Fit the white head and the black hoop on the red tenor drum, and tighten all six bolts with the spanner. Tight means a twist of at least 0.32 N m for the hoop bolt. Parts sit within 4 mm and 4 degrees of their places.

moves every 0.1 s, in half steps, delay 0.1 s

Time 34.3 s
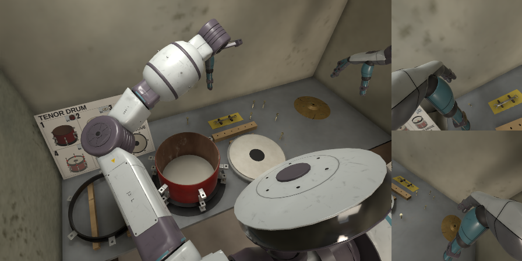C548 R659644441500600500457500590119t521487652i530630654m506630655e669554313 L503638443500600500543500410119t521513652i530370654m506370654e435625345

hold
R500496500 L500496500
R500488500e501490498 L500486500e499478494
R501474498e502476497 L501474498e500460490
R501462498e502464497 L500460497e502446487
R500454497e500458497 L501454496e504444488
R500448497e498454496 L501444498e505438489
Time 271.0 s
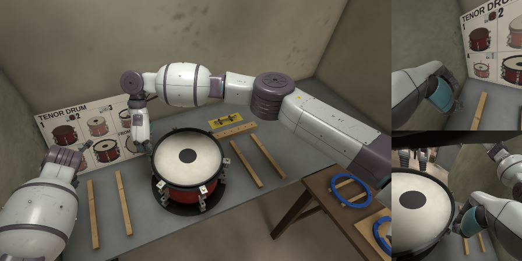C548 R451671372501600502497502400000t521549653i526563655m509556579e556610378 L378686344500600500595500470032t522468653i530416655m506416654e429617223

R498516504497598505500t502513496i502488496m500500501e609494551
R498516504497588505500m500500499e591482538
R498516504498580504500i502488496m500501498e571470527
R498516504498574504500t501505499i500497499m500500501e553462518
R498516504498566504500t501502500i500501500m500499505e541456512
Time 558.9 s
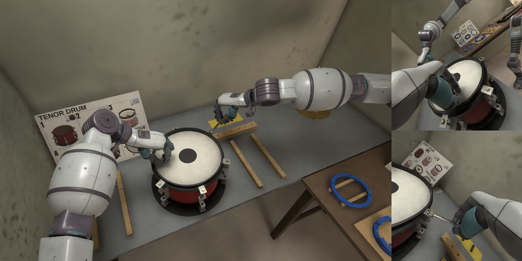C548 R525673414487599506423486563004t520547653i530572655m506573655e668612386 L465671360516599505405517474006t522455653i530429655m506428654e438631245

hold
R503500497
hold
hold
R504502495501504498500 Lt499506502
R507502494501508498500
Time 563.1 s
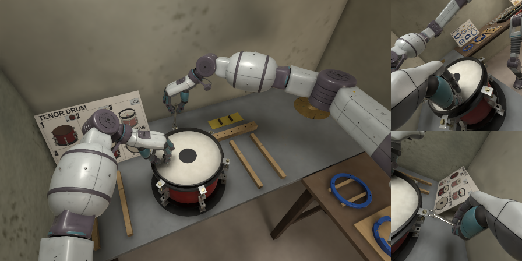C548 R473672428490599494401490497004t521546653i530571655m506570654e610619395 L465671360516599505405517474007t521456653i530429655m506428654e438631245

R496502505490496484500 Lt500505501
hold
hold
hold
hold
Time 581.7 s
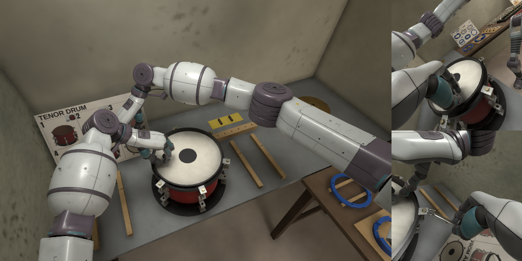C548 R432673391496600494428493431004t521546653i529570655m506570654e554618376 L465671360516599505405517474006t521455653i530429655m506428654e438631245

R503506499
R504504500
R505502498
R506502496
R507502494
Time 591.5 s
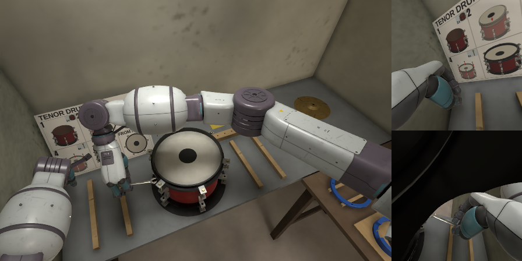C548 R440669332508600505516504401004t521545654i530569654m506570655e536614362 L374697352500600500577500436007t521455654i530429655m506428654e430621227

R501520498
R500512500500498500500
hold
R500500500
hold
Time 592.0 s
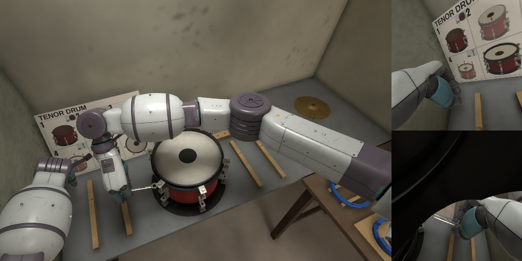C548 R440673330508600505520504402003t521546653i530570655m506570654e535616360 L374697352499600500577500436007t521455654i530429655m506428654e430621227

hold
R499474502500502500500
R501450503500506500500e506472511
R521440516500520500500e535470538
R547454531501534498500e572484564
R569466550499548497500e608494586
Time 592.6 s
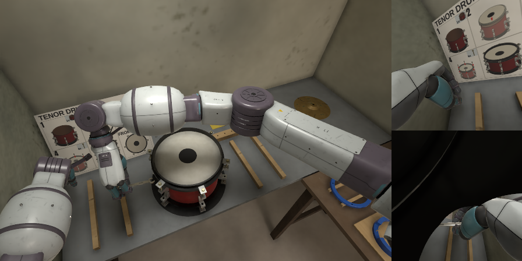C548 R440666331509599505517504402001t520547653i530570655m506568654e538612364 L374697352499600500577500436007t521455654i530429655m506428654e430621227

R584478557498558499500e631500594
R590488562498562499500e646504590
R591490560496562498500e652502577
R590496557496562498500e649500565
R590500557496562498500e646498552
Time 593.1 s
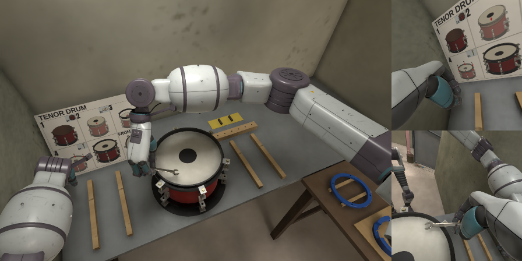C548 R462659345512599501465505406001t520548652i530570655m506568653e570611386 L374697352499600500577500436007t521455654i530429655m506428654e430621227

R588502558496562498500e646494541
R587500560496562498500e645490530
R590500557496560498500e645488521
R590498557498560499500e644486512
R591500556498560499500e640486503
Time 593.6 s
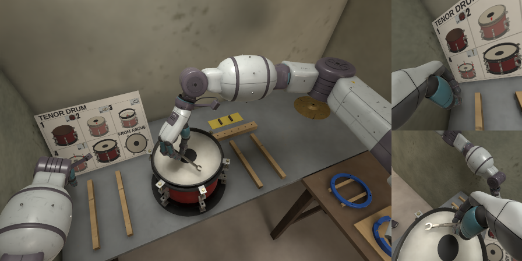C548 R485659360512599492421504439001t520548652i530570655m506568653e608608396 L374697352499600500577500436007t521455654i530429655m506428654e430621227

R589500555496560498500e637484495
R587500556496560498500
R587500556498560499500
R588500557498560499500
R588500557498560499500
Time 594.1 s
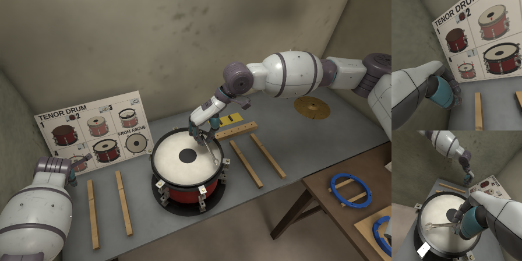C548 R507659375506599485401505490001t520548652i530570655m506568653e643605394 L374697352499600500577500436007t521455654i530429655m506428654e430621227

R588500557498562499500e606488466
R588504557498562499500e599488462
R588514557498560499500e594494460
R588528557498558499500
R585544555498556499500
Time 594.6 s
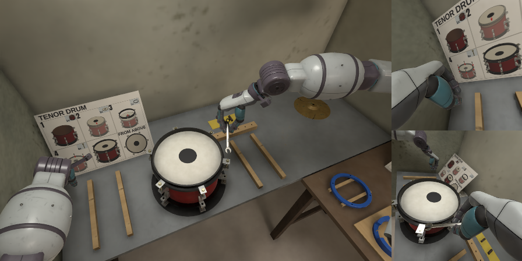C548 R530660390497598482410505544001t520548652i530570655m506568653e671603385 L374697352499600500577500436007t521455654i530429655m506428654e430621227

R579562552498552499500
R570578544500544500500
R561590539500538500500
R556596535500536500500
R555596534500534500500t503505499i500493498
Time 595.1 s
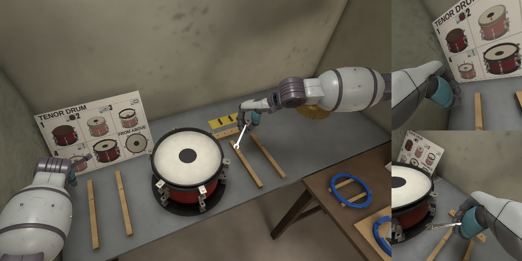C548 R548675402489598483435506576001t520548652i530570655m506568653e686605376 L374697352499600500577500436007t521455654i530429655m506428654e430621227

R553594533500532500500
R547590531500528500500
R537576524501522498500
R527562517501516498500
R515548509500510500500
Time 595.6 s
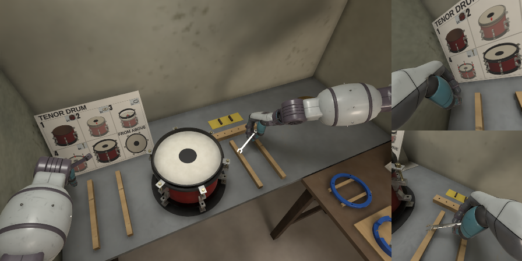C548 R562700411484598486461507592001t521547653i530570655m506568653e690608374 L374697352499600500577500436007t521455654i530429655m506428654e430621227

R509540504500506500500t502505499i499495498m500501500
R504536502t502503500i499496499
R500534500t502502500i500497499m500502501e487504509
R498520499t502503499m500501500
R499506502502502501500t501502499i500498499
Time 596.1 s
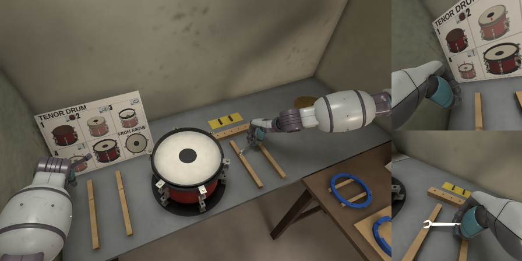C548 R565711412484598487465507594001t521547653i530569654m506569654e688610375 L374697352499600500577500436007t521455654i530429655m506428654e430621227

Rt500502499i500499500m500499500
hold
Ri500499500
hold
R502500496500498500500
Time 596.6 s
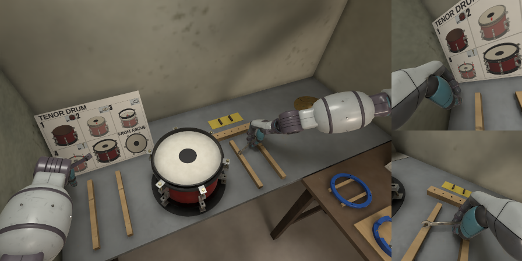C548 R565712413483598487466506594000t522549652i530567654m506569654e687610376 L374697352499600500577500436007t521455654i530429655m506428654e430621227

R504502491500496500500
R507504485500494500500
R508506484500492500500
R509508486500492500500
R505508489500494500500
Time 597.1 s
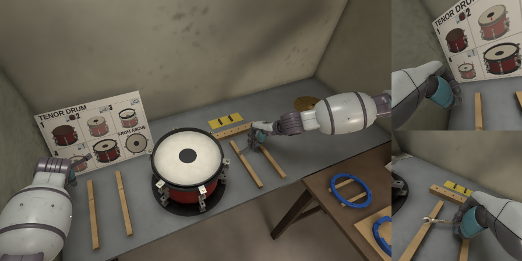C548 R566713410484598487462506592000t522549652i530567654m506568654e689610375 L374697352499600500577500436007t521455654i530429655m506428654e430621227

R503506493
hold
hold
hold
R499500502
R498500504t499500500i500499500
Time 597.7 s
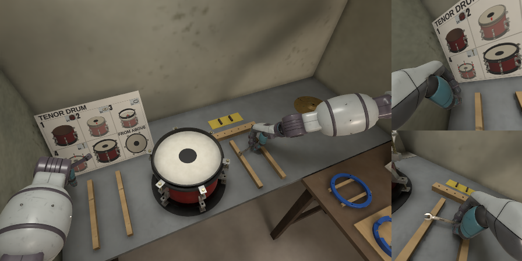C548 R567714409484598487460506591000t522549652i530567654m506568654e690610374 L374697352499600500577500436007t521455654i530429655m506428654e430621227

R498500504t500499500i500501500m500501500
R498500504
hold
R499500502t500499500i500501500m500501500
Rt500496500i500504500m500504500
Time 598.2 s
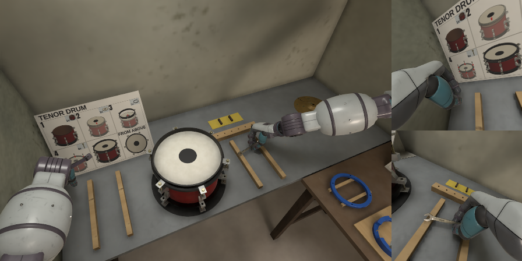C548 R566714410484598486460506591000t522548652i530568654m506569654e689610374 L374697352499600500577500436007t521455654i530429655m506428654e430621227

Rt500491500i500509500m500508500
Rt500490500i500510500m500509500
Rt500492501
Rt500498501i500501501m500501501
R498500499507494494500t500499501i500500501m500500501
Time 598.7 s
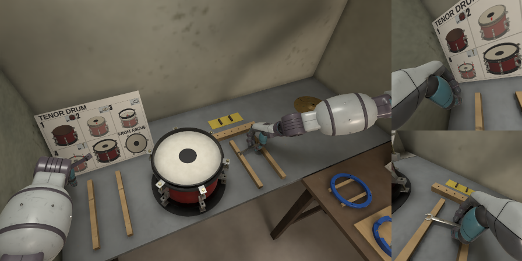C548 R566714410484598486460506591019t522538653i530578654m506578654e689610374 L374697352499600500577500436007t521455654i530429655m506428654e430621227

R495498496519488487500
R493496492528486482500
R494496493531486481500t500502500i500498500m500499500
R495498496526488486500m500498500
R497500497520490490500
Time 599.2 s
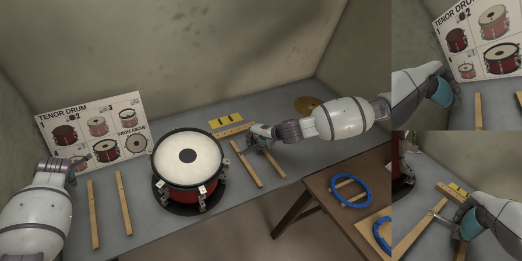C548 R566713409495600503452495587020t522538654i530578655m506578655e686611376 L374697352499600500577500436007t521455654i530429655m506428654e430621227

R499500497512494492500
hold
R500500500
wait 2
Rt500501500i500498500m500499500
Rt500505500i500494500m500495500
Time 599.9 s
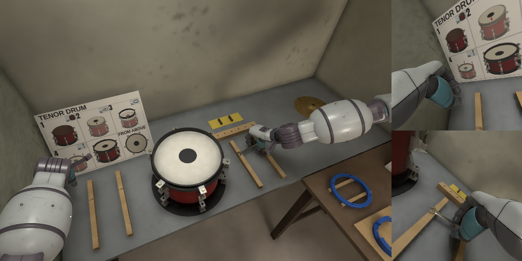C548 R566713409500599512447490584016t522540654i530576655m506576655e685613377 L374697352499600500577500436007t521455654i530429655m506428654e430621227

Rt500506500i500493500m500494500
Rt500506500i500493500m500494500
Rt500506499i500493499m500494499
Rt500502499i500496499m500499499
Rt500505498i500495498m500499499
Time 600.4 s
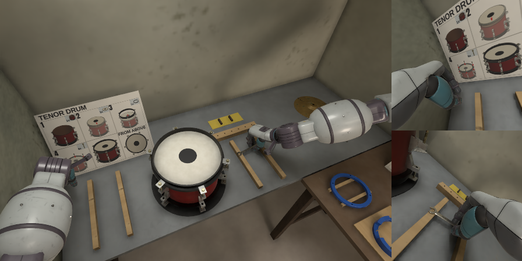C548 R566713409500599512447490584005t522544654i530569656m506569655e685613377 L374697352499600500577500436007t521455654i530429655m506428654e430621227

Rt500509497i500494498m500499499
Rt501511497i500494498m500497499
hold
hold
hold
hold
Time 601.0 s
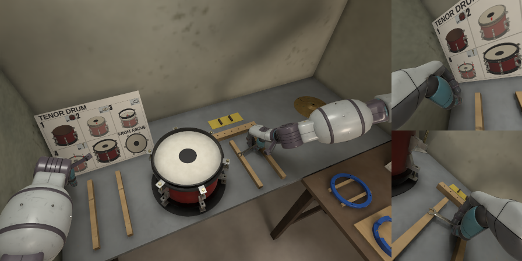C548 R566713409500599512447490584004t521545653i530569655m506570655e685613377 L374697352499600500577500436007t521455654i530429655m506428654e430621227

hold
R498472499
R497440497500498500500
R491414491500490500500
R483406485500484500500
R473398483500480500500
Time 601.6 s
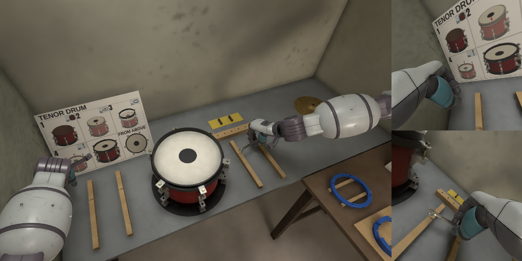C548 R564700408500599513443489582004t521545653i531569655m506570655e688610375 L374697352499600500577500436007t521455654i530429655m506428654e430621227

R468396483498476499500
R466396482498474499500
R462398478499472502500
R448408469499466502500
R434422461497458501500e473486520
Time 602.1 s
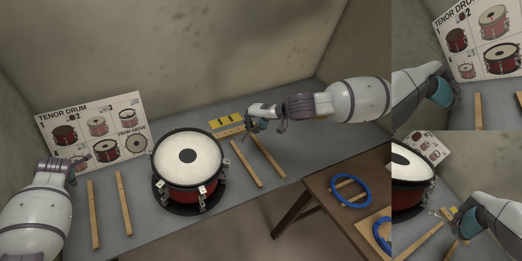C548 R555674402497599512426489567004t521545653i531569655m506570655e692605373 L374697352499600500577500436007t521455654i530429655m506428654e430621227

R421446452498450499500
R409466449500446500500
R406486445497444501500
R406496445497444501500
R409500444497444501500e419502542
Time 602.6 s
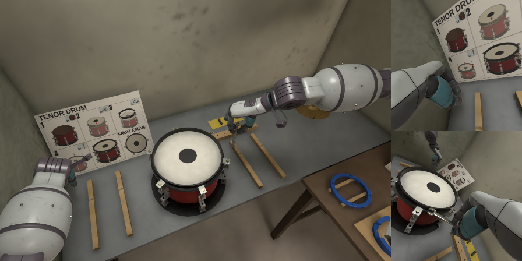C548 R534663389492599509404490527004t521545653i531569655m506570655e680604381 L374697352499600500577500436007t521455654i530429655m506428654e430621227

R407502444497444501500e414502542
R407500444499446502500e404500539
R405502443497446501500e396504538
R406500445497444501500e392506534
R409502444497444501500t502509497i499493497e387510529
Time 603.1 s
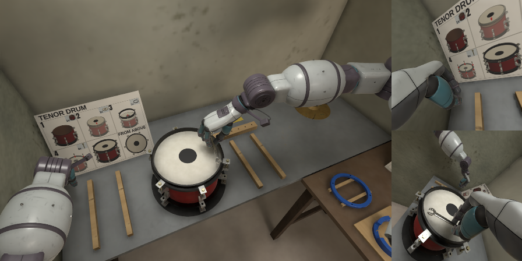C548 R510663374489599504403490478004t521545653i531569655m506570655e656604391 L374697352499600500577500436007t521455654i530429655m506428654e430621227

R409502444499444502500e379516523
R407500444500446500500e373520518
R406500445498446499500e365522510
R406502445498446499500e362524502
R405500447500444500500e356524492
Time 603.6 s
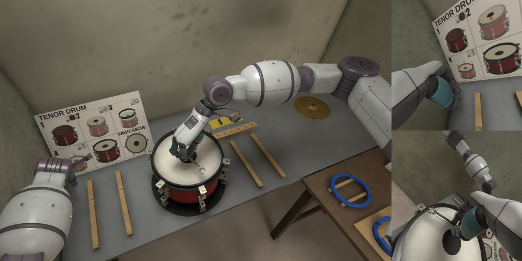C548 R486663359489599497426490434004t522544653i530568655m506570655e623608397 L374697352499600500577500436007t521455654i530429655m506428654e430621227

R406500445500444500500e354522483
R407502444500446500500e350520472
R407502444500446500500e348516462
R409504444500446500500e346512451
R411504445500446500500e347506440
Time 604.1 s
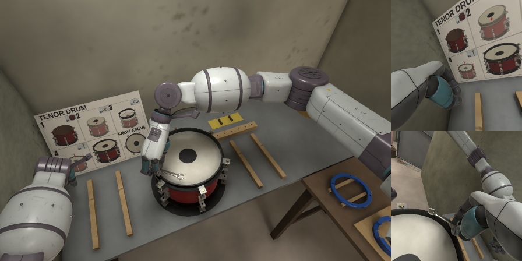C548 R462664344492599491468489406004t522544653i530568655m506570655e585614391 L374697352499600500577500436007t521455654i530429655m506428654e430621227

R417510450503448499500e354502430
R427518457503450499500e365502424
R441520466503458499500
R457522473503470499500
R476526485503482499500
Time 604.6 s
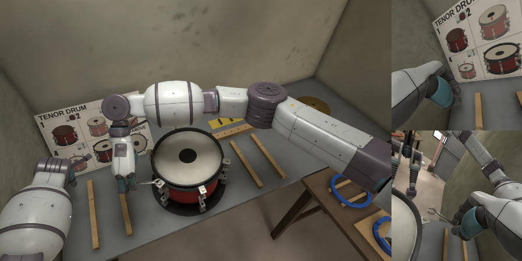C548 R443667332497599488510488401004t522544653i530568655m506570655e549616373 L374697352500600500577500436007t521455654i530429655m506428654e430621227

R489526495502492501500
R497520501502498501500
R501512503
R499504502502500501500
R500502500
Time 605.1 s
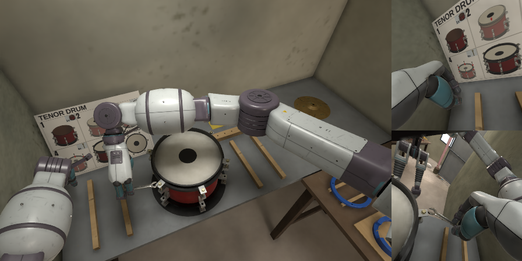C548 R441672331497599488516489402004t522544653i530568655m506570655e543618367 L374697352499600500577500436007t521455654i530429655m506428654e430621227

hold
hold
R501500503500500504500
R501500503500500509500
R503502504
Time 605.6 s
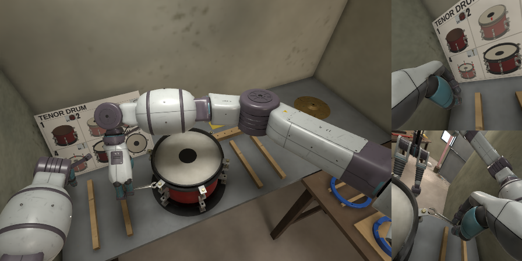C548 R440672331495599489517490402004t522544653i530568655m506570655e543619368 L374697352499600500577500436007t521455654i530429655m506428654e430621227

R504502502
R502504501
R504504502
R505502503
R506498505e506492507
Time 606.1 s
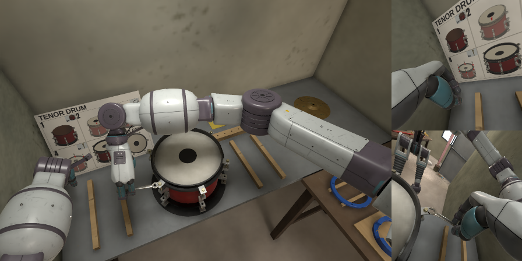C548 R441673332493599489517490402004t522544653i530568655m506570655e546620369 L374697352499600500577500436007t521455654i530429655m506428654e430621227

R509498504
R509500504
R511502505
R510500507
R509500504
